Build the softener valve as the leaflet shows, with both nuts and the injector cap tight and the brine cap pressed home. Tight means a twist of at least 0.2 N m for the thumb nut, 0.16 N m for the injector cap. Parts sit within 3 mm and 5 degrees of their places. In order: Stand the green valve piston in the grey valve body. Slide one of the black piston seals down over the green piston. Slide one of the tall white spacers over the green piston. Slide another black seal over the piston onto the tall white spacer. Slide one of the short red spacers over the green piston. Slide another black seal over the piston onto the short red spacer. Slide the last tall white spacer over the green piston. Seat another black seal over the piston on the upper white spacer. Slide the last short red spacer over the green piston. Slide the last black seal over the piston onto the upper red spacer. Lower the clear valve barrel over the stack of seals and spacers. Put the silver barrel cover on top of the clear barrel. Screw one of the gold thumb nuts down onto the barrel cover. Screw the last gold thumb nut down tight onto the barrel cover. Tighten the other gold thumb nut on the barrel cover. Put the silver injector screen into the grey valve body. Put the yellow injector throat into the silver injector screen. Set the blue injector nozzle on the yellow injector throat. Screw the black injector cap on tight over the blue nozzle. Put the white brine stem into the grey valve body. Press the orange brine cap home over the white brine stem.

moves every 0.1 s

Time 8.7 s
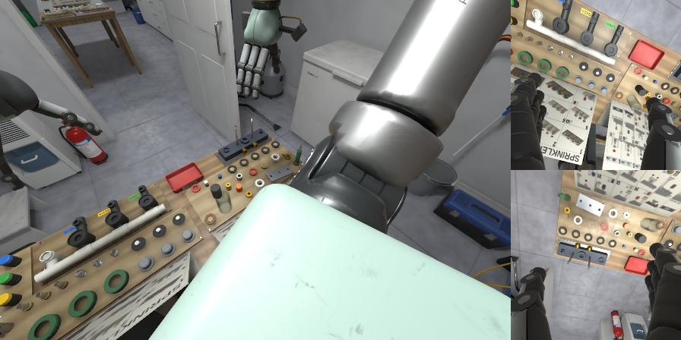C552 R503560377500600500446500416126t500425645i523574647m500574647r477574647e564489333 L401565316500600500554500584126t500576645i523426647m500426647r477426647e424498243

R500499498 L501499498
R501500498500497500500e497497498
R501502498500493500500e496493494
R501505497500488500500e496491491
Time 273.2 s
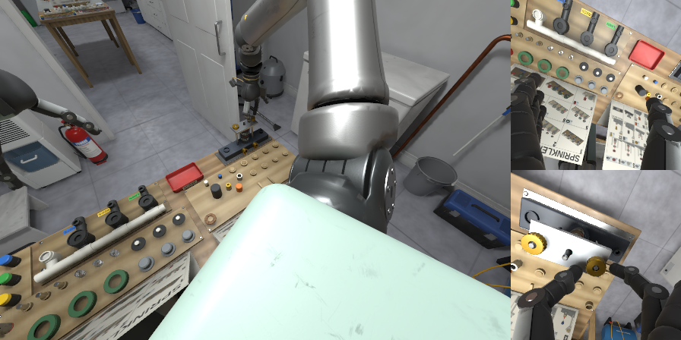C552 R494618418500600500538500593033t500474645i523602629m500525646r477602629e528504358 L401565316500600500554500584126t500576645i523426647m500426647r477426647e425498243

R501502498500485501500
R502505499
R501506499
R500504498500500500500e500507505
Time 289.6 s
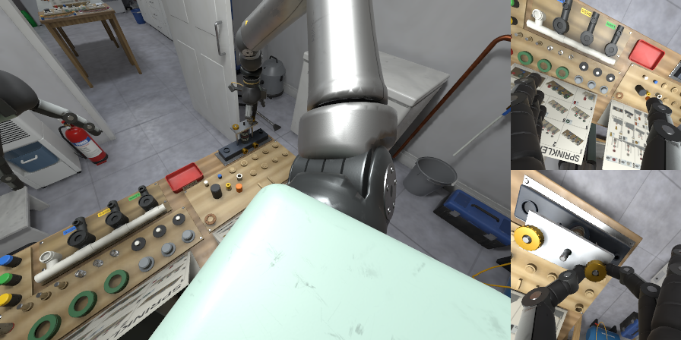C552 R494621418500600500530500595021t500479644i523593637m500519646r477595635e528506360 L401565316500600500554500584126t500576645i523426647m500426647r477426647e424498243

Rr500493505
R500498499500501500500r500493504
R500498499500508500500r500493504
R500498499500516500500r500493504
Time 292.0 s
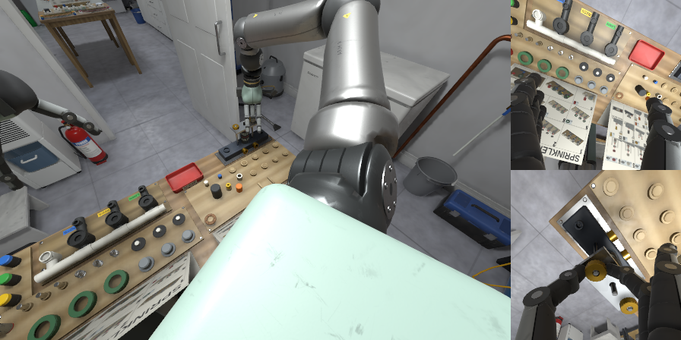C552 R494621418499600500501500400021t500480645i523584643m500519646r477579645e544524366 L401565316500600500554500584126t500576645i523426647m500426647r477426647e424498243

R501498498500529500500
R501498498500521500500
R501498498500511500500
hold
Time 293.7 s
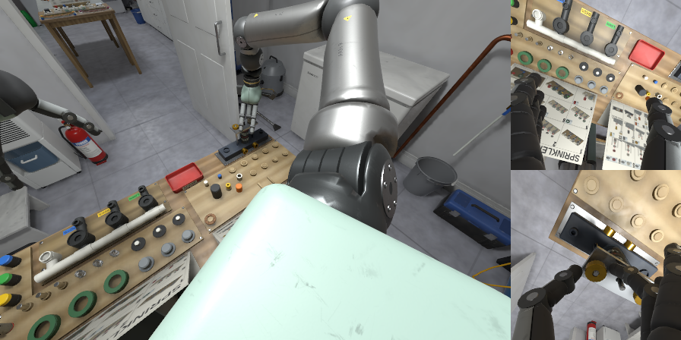C552 R494621418500600499475499403033t500473645i523590639m500524646r477587641e544526367 L401565316500600500554500584126t500576645i523426647m500426647r477426647e424498243

R500494499i500513490r500515489
R500489499500499500500i500508494r500511491
R500491498500490500500i500507494r500507495
R501496498500478500500r500504497
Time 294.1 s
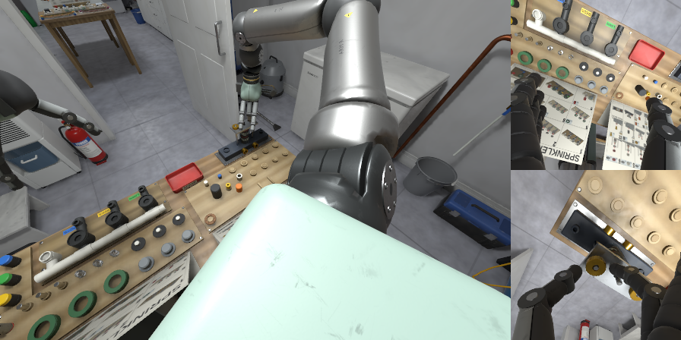C552 R494618418500600499486499401034t500473645i523600631m500525646r477601630e544524366 L401565316500600500554500584126t500576645i523426647m500426647r477426647e424498243

R501499498501464500500r500502498
R500499499501455500500r500501499e494495499
R501498498500451500500i500501499
R501499498500449500500
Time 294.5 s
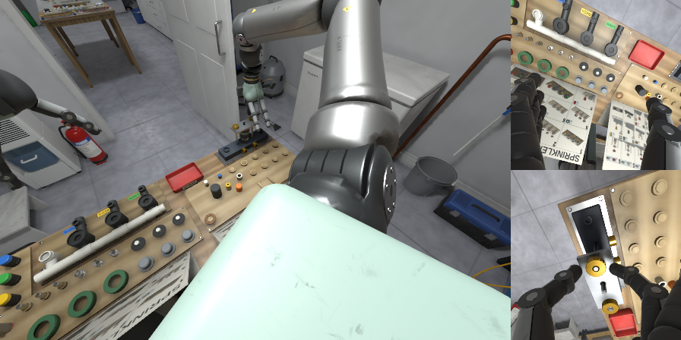C552 R494618418500600499552500414034t500473645i523602629m500525646r477603629e542521365 L401565316500600500554500584126t500576645i523426647m500426647r477426647e424498243

R500498499500449500500
R501498499500450500500
R501498498501449500500
R501499498501449501500
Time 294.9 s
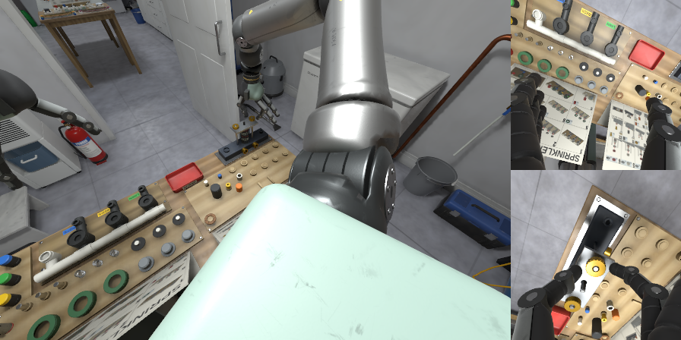C552 R494618418500600500597500475034t500473645i523603629m500525646r477603629e539515364 L401565316500600500554500584126t500576645i523426647m500426647r477426647e425498243

R501499498500449501500e491492498
R500499498500450500500
R500499498500450500500
R501499498500449500500
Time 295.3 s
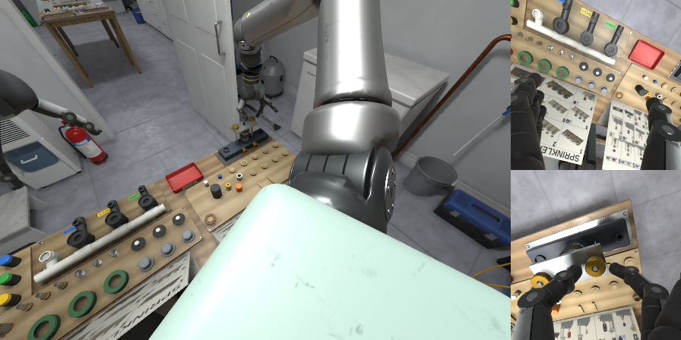C552 R494619418500600499587500550034t500473645i523603629m500525646r477603629e535510362 L401565316500600500554500584126t500576645i523426647m500426647r477426647e424498243

R501498499501449500500
R501498499501452501500e489492497
R501498498500460501500
R501499498500471500500
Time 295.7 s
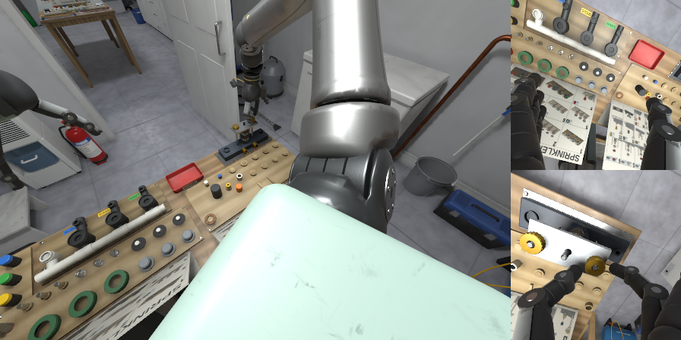C552 R494619418500600500538500593034t500473645i523603629m500525646r477603629e531506360 L401565316500600500554500584126t500576645i523426647m500426647r477426647e424498243

R500502499500485500500
R500504499
R500504499
R500503498
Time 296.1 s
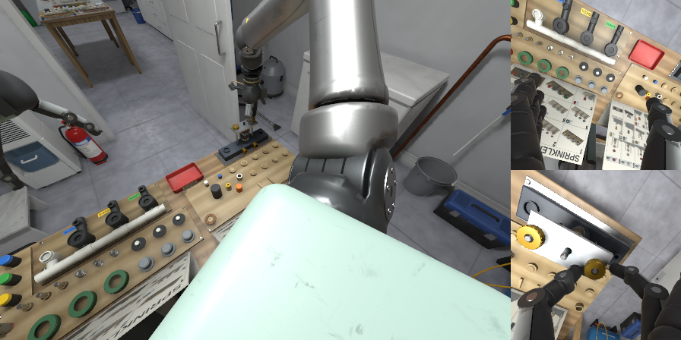C552 R494620419500600500530501595034t500473645i523603629m500525646r477603629e529506360 L401565316500600500554500584126t500576645i523426647m500426647r477426647e424498243

R501502498
hold
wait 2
Rt500504500m500497500
Rt500506500m500495500
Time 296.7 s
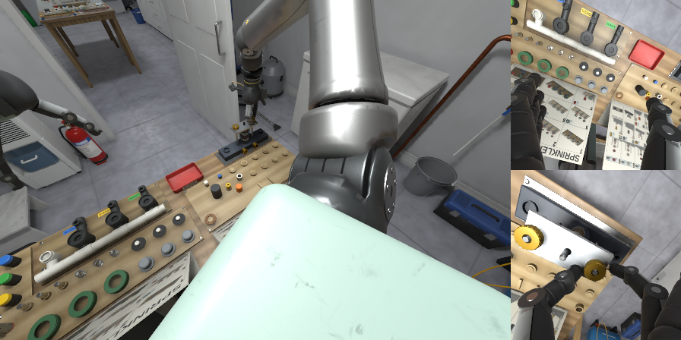C552 R495621418500600500530501595032t500474645i523603629m500524646r477603629e529507360 L401565316500600500554500584126t500576645i523426647m500426647r477426647e424498243

R500498498
Rt500506500m500495500
Rt500502499m500498499
Rt500505498i500497503m500493498r500497503
Rt500507497i500494505m500489496r500494505
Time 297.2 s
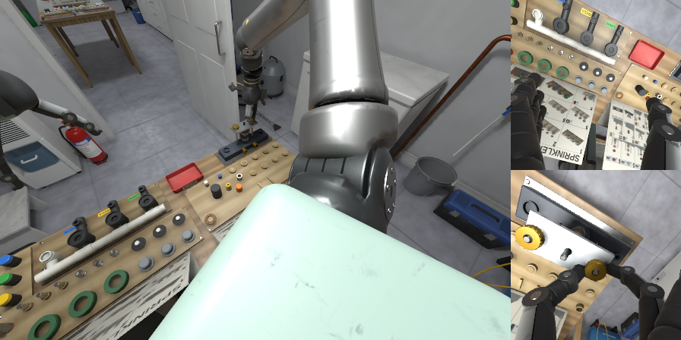C552 R494621418500600500531501595023t500478645i523602630m500520646r477602630e529507360 L401565316500600500554500584126t500576645i523426647m500426647r477426647e424498243

hold
Rt500508497i500494505m500489496r500494505
Ri500494505r500494505
R500498499t500508497i500493505m500489496r500493505
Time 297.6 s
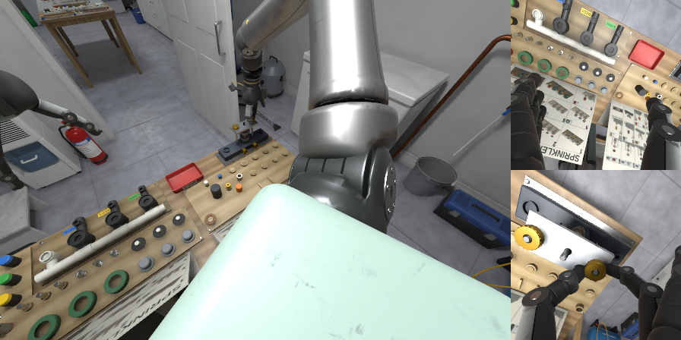C552 R494621418500600500531501595022t500479645i523595636m500519646r477595636e529507360 L401565316500600500554500584126t500576645i523426647m500426647r477426647e424498243

Rm500488496
R500498499501504500500t500509497i500495504r500495504
R500498499501512500500i500494504r500494504
R500498499500522500500t500510497i500494504m500487496r500494504
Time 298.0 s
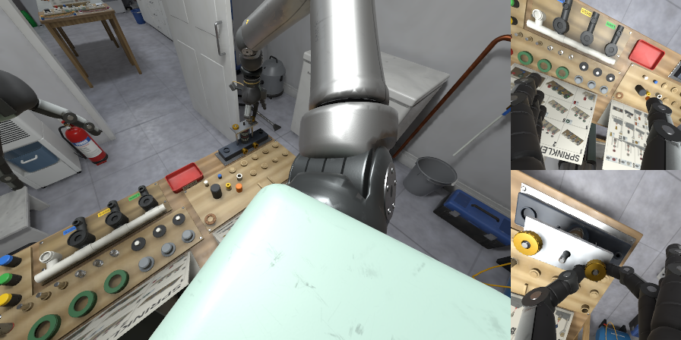C552 R494621418500600500542500591022t500479645i523588641m500519646r477588641e530507360 L401565316500600500554500584126t500576645i523426647m500426647r477426647e424498243

R500498499500532500500t500511497i500497502m500485495r500497502
R500498499500537500500e508512506
R500498498500540500500
R500499498500540500500
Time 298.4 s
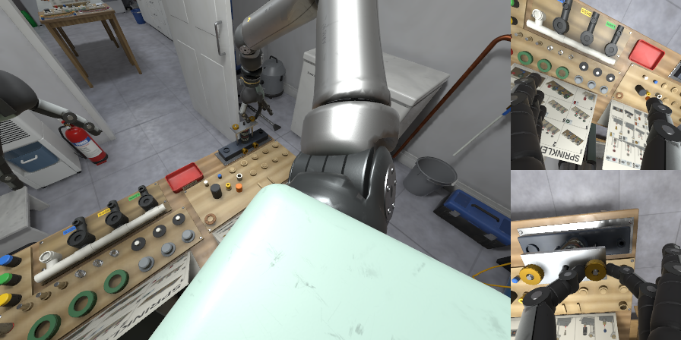C552 R494621418500600500580500560021t500479645i523586642m500519646r477586642e534511362 L401565316500600500554500584126t500576645i523426647m500426647r477426647e424498243

R500499499500539500500
R501499499500539500500
R501499499500539500500
R501499499500540500500
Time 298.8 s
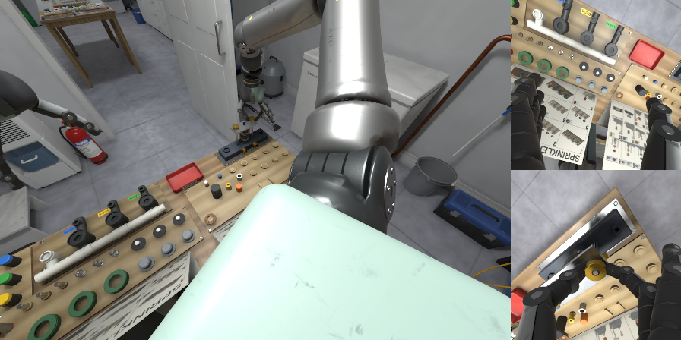C552 R494621418499600500600501498021t500479645i523586642m500519646r477586642e538515364 L401565316500600500554500584126t500576645i523426647m500426647r477426647e424498243

R501499499500540499500
R501499498500540499500
R501499498500540500500
R501499498500535500500e504512504
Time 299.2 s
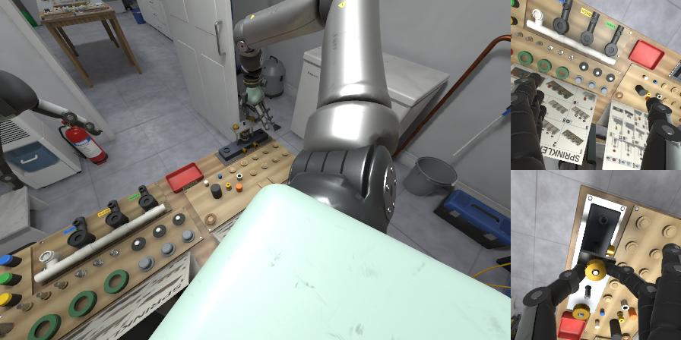C552 R494621418500600500585500448021t500479645i523586642m500519646r477586642e541518365 L401565316500600500554500584126t500576645i523426647m500426647r477426647e424498243

R501499498500527500500
R502499499500517500500
hold
R501499498
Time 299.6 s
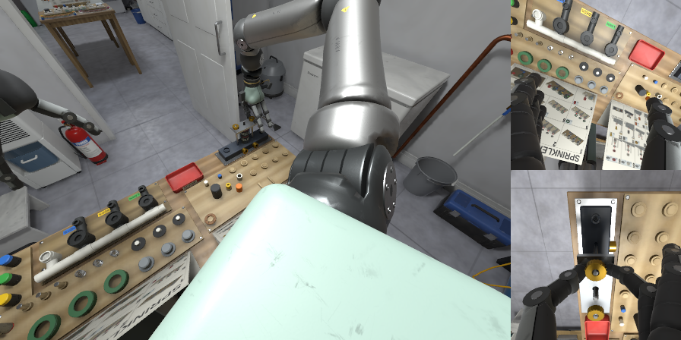C552 R494621418499600500567500426021t500479645i523586642m500519646r477586642e542521366 L401565316500600500554500584126t500576645i523426647m500426647r477426647e424498243

hold
hold
R502499498500507500500
R502499498500515500500
R502499499500523500500
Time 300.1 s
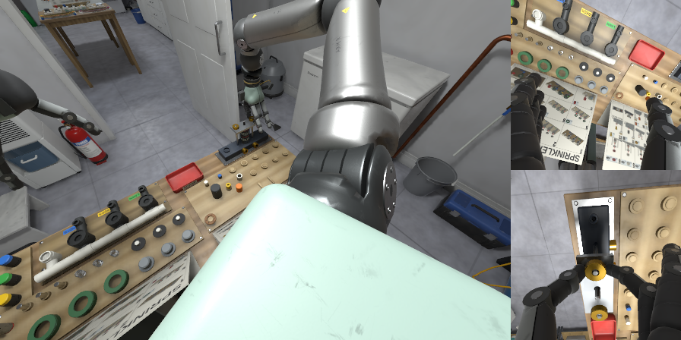C552 R494621418499600500559500419021t500479645i523586642m500518646r477586642e543522366 L401565316500600500554500584126t500576645i523426647m500426647r477426647e424498243

R501499499500529500500t500510496m500487495
R501499498500532499500
R501499498500534500500
R501499499500534500500
